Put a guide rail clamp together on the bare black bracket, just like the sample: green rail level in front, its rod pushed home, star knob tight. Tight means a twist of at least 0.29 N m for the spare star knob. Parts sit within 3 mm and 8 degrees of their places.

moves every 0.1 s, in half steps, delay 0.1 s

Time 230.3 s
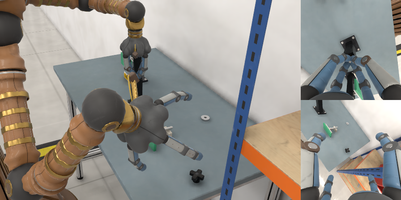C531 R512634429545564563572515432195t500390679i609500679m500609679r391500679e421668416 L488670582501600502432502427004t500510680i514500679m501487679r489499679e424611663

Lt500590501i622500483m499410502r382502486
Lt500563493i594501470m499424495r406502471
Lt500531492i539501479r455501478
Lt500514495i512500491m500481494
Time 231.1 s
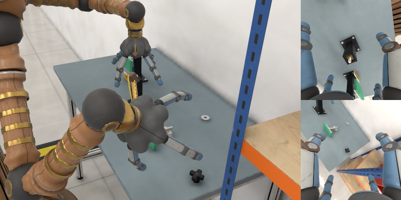C531 R512634429545564563572515432195t500390679i609500679m500609679r391500679e421668416 L488670582501600502432502427195t500611679i645500658m500391679r355500658e424611663

L498458492498506496500t500488500m500512500
L498462483497514489500t500492500m500511500
L501474475495522481500t500495500m500511500e495492509
L501482470494524478500t500496500m500511500e491498511
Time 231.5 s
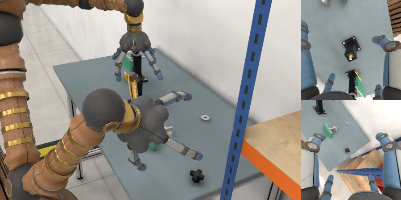C531 R512634429545564563572515433195t500390679i609500679m500609679r391500679e421668416 L489663579507600499426505433170t500595679i646500658m500405679r354500658e424608664

L500486468494526478500t500495500m500511500e494502506
L501490466496526479500t500493500m500504500e495506504
L502490464497526477500t500492500m500504500e497508501
L503492463497526477500t500492500m500504500e498506499
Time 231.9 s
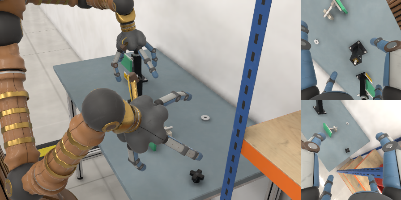C531 R512634429545564563572515433195t500390679i609500679m500609679r391500679e421668416 L490660571523597493416516448152t500587679i646500658m500415679r354500658e422608665

L501494462499526478500t500501500i499500501m500508500r501500501e501504498
L501494462501526478500t500504500i501500500m499500500r500500499e503504495
L502496460504526477500t500499500m499500500r501500500e507502492
L503498458504526477500t500498500m500502500r499500499e510500487
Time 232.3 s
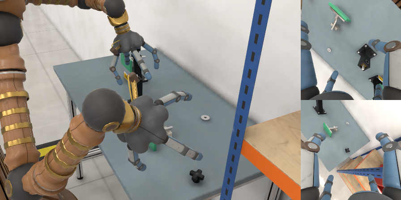C531 R512634429545564563572515433195t500390679i609500679m500609679r391500679e421668416 L492658562537592488411531466147t500586679i647500657m500420679r355500658e423609664

L503498458507526481500t500489500i497500503m500516499r502500503e513498485
L503498458508528482500t500497500i501500499m500499500r499500500e515494481
L504500456511528481500m500495500e519490479
L504500456513526482500e524484475
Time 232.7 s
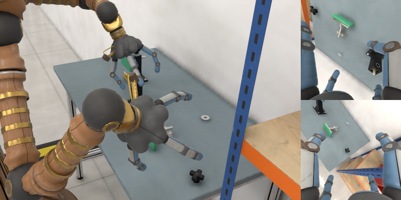C531 R512634429545564563572515432195t500390679i609500679m500609679r391500679e421668416 L494659551548586484412547490137t500580679i644500659m500422679r355500658e427607661

L505500455513526485500e527480469
L505502455517526487500
L505504455519526488500
L505506455519526490500
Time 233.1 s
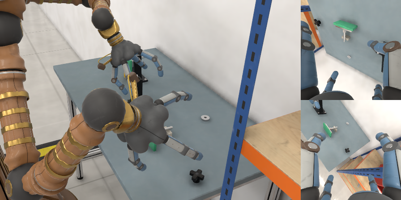C531 R512634429545564563572515432195t500390679i609500679m500609679r391500679e421668416 L496659542554583485418555511141t500581679i644500659m500420679r355500658e433602653

L505504455522524494500e535470447
L505506455523524497500e536466442
L505508455523524500500e534468437
L506510457524524502500e530472439
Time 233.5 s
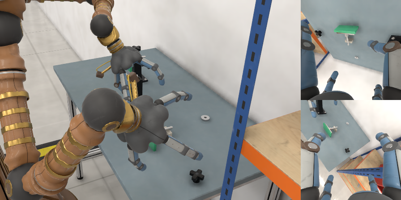C531 R512634429545564563572515432195t500390679i609500679m500609679r391500679e421668416 L498661532554583489424554536141t500581679i644500659m500419679r355500658e441595640

L505512459524524502500e529470434
L504514461523522504500
L503514463524522507500
L504518465525522510500
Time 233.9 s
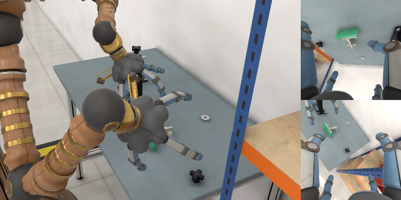C531 R512634429545564563572515432195t500390679i609500679m500609679r391500679e421668416 L500664523550586495431543559141t500581679i644500659m500419679r355500658e446589626

L505522468525522510500
L503526471524520511500
L502528476524520511500
L502528480523520513500e510494439
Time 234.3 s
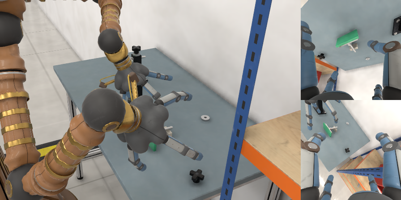C531 R512634429545564563572515432195t500390679i609500679m500609679r391500679e421668416 L501670516542590504440524576141t500581679i644500659m500419679r355500658e450588612

L500530484520520514500
L500528488518518513500
L499524495516514509500
L498520499512512507500
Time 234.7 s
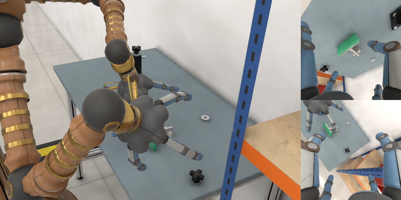C531 R512634429545564563572515432195t500390679i609500679m500609679r391500679e421669415 L502677513535593513451506587141t500581679i644500659m500419679r355500658e451588602

L497514501508508507500
hold
hold
L497498501500500500500
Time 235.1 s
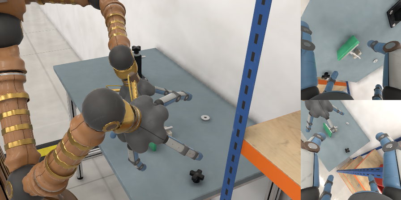C531 R512634429545564563572515432195t500390679i609500679m500609679r391500679e421669415 L502680513532594516455500589141t500581679i644500659m500419679r355500658e451589600

hold
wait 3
L497514501
L497530501e500516488
L497538501501500498500e499520486
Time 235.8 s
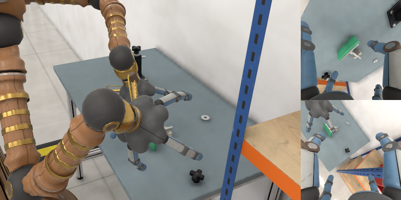C531 R512634429545564563572515432195t500390679i609500679m500609679r391500679e421669415 L502683513531594516455500589141t500581679i644500659m500419679r355500658e451591599

L499540502e499522486
L496540500
L497532501
L497524501
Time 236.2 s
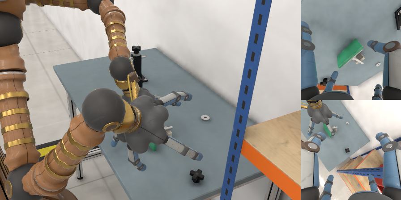C531 R512634429545564563572515432195t500390679i609500679m500609679r391500679e421668416 L502691512532593517455500589141t500581679i644500659m500419679r355500658e451596597

L496520502
hold
hold
hold
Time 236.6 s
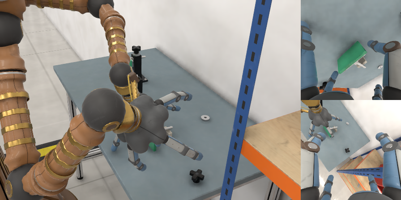C531 R512634429545564563572515432195t500390679i609500679m500609679r391500679e421668416 L502695513532593517455500589141t500581679i644500659m500419679r355500658e450598597

L497498501
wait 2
Lt500494500m500505500
Lt500489500m500511500
Lt500489500m500512500
Lt500493500m500512500
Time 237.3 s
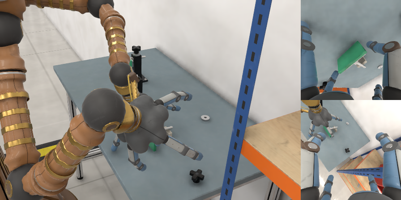C531 R512634429545564563572515432195t500390679i609500679m500609679r391500679e421668416 L502695513532593516455500589126t500573679i644500659m500426679r355500658e450598597

Lt500491500m500512500
Lt500499499m500503499
Lt500490498i499500501m500516498r502500502
Lt500480495i495500504m500530493r506500505
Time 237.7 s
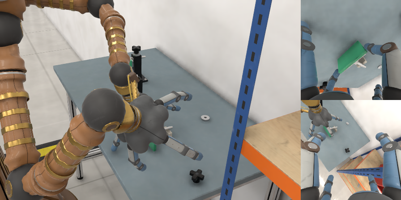C531 R512634429545564563572515432195t500390679i609500679m500609679r391500679e421668416 L502695513532593516455500589116t500568679i644500659m500433679r355500659e450598597

Lt500474494i492500507m500537490r509500508
Li491500507r509500507
Lt500472494i492500506m500539490r508500506
Li492500506r508500506
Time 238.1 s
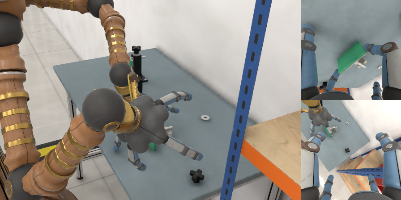C531 R512634429545564563572515433195t500390679i609500679m500609679r391500679e421668416 L502695513532593516455500589113t500567678i634500667m500434679r365500667e450598597

L497484501i493500505r508500505
L496464502
L483446513t500473494i499500501m499539489r502500501e502468517
L463440532r505500502e500460539
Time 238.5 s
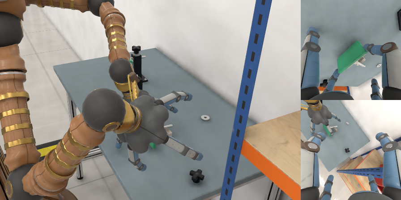C531 R512634429545564563572515433195t500390679i609500679m500609679r391500679e421668416 L501689514532593516455500589113t500566679i628500672m500433679r373500672e451594600

L444446549e498466556
L435460562r506500503e493470568
L430472566r506500503e491476564
L428480569r506500503e489482567
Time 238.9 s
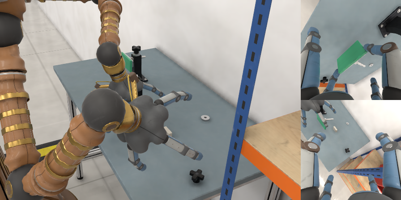C531 R512634429545564563572515433195t500390679i609500679m500609679r391500679e421668416 L488680526533593516455501589113t500566679i628500672m500433679r380500675e449586615

L428484569e484486567
L428486569e483486562
L428488569e480488567
L429490572e477490563
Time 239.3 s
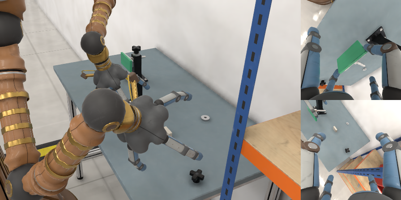C531 R512634429545564563572515433195t500390679i609500679m500609679r391500679e421668416 L472677541533593516455501589113t500566679i628500672m500433679r384500677e445583631

L432492574e475488564
L437492574e471490566
L444494569e470490564
L457496563e472488553
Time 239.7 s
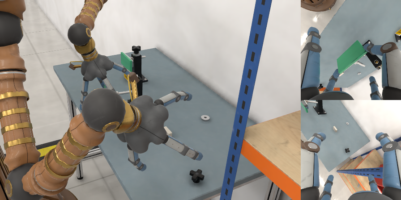C531 R512634429545564563572515433195t500390679i609500679m500609679r391500679e421669416 L459676557533593516455501589113t500566679i628500672m500433679r384500677e438581646

L476496551e476490542
L494498538e481490533
L502498524
hold
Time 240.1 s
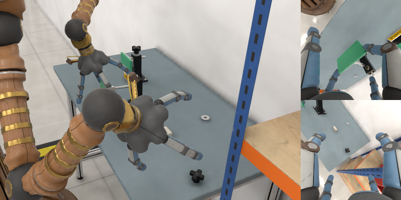C531 R512634429545564563572515433195t500390679i609500679m500609679r391500679e421668416 L457675566532593516455500589113t500566679i628500672m500433679r384500677e434578654

hold
L497496501
hold
hold
hold
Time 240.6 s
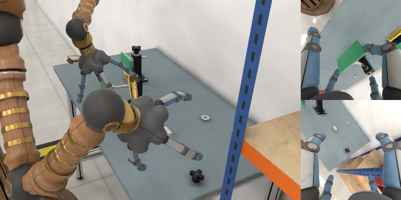C531 R512634429545564563572515432195t500390679i609500679m500609679r391500679e421668416 L457675566532593516455500589113t500566679i628500672m500433679r384500677e434578654

hold
L497498501501500498500
L501498503503500495500
L502498504505500491500
L501498503503500490500
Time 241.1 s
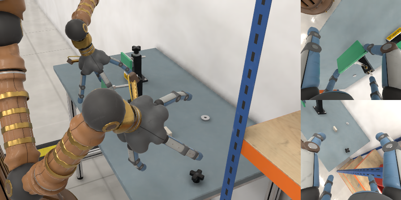C531 R512634429545564563572515432195t500390679i609500679m500609679r391500679e421668416 L458675566535592518455499589113t500566679i628500672m500433679r384500677e434578652

L503498502502500492500
L504498505
L506496506
L506496506
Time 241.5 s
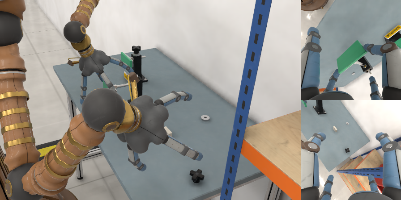C531 R512634429545564563572515432195t500390679i609500679m500609679r391500679e421668416 L460675567538590519455500589113t500566679i628500672m500433679r384500677e435578652

L508498507
L508498507
L506498506
L506496506
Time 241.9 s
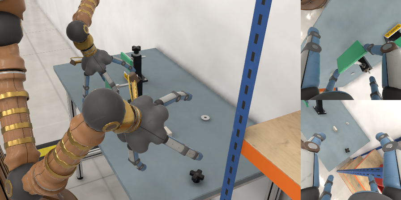C531 R512634429545564563572515432195t500390679i609500679m500609679r391500679e421668416 L462676568538590519455500589113t500566679i628500672m500433679r384500677e434578653

L508496507
L508498507
L506498506
L506496506
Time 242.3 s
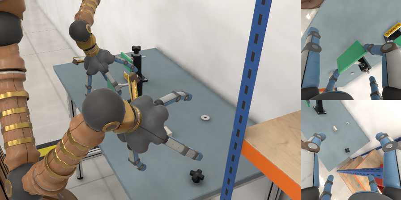C531 R512634429545564563572515432195t500390679i609500679m500609679r391500679e421668416 L464676569538590519455500589113t500566679i628500672m500433679r384500677e433578654

L506496506
L509498505
L509498505
L506496506e500492496
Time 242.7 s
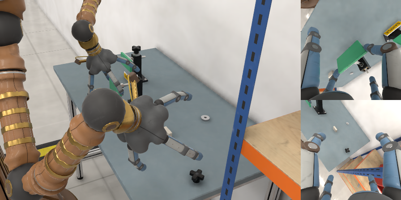C531 R512634429545564563572515432195t500390679i609500679m500609679r391500679e421668416 L467676570538590519455500589113t500566679i628500672m500433679r384500677e433578655

L506496506
L506496506
L508496507
L508498507
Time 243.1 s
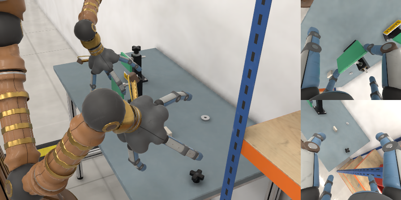C531 R512634429545564563572515432195t500390679i609500679m500609679r391500679e421668416 L469675572538590519455500589113t500566679i628500672m500433679r384500677e432576656

L508498507
L506496506
L506496506
L508498507
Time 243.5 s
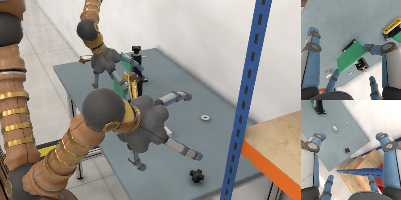C531 R512634429545564563572515432195t500390679i609500679m500609679r391500679e421668415 L471675573538590519455500589113t500566679i628500672m500433679r384500677e432576657

L508498507
L506496506
L506496506
L508498507
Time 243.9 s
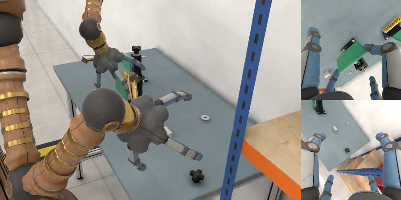C531 R512634429545564563572515432195t500390679i609500679m500609679r391500679e421668415 L473675574538590519455500589113t500566678i628500672m500433679r384500677e431576657

L508498507
L506496506
L506496506
L506498506
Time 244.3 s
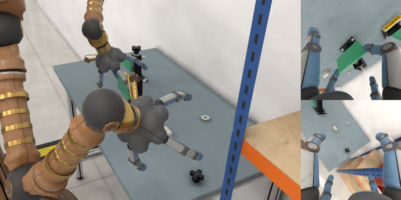C531 R512634429545564563572515432195t500390679i609500679m500609679r391500679e421668416 L475675575538590519455500589113t500566679i628500672m500433679r384500677e430576658

L504498505m498540489r501500500
L502496504
L502496504e502492497
hold
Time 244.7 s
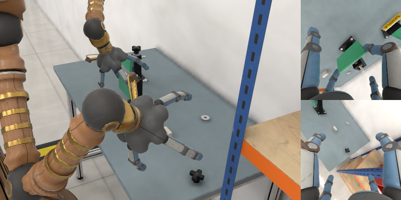C531 R512634429545564563572515433195t500390679i609500679m500609679r391500679e421668416 L476675575538591519455500589113t500566678i628500672m501433679r385500677e430576658

hold
hold
Ri502500499r498500499 Lm495540489
Ri510500496r490500496
Ri521500490r479500490
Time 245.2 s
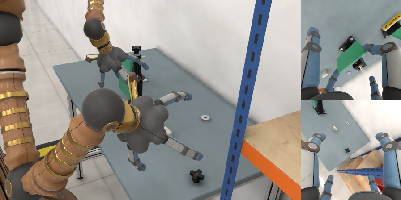C531 R512634429545564563572515432195t500390679i612500678m500609679r388500678e421668416 L476675575538591519455500589113t500566678i628500672m501433679r385500677e430575658

Ri525500487r475500487
Ri521500487r479500487
Ri516500488r484500488
Ri511500491r489500491
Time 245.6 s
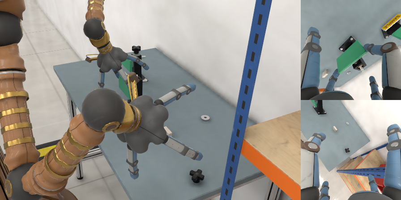C531 R512634429545564563572515432195t500390679i640500663m500609679r360500663e421668416 L476675575538591519455500589113t500566678i628500672m501433679r385500677e430575658

hold
hold
L497498501
hold
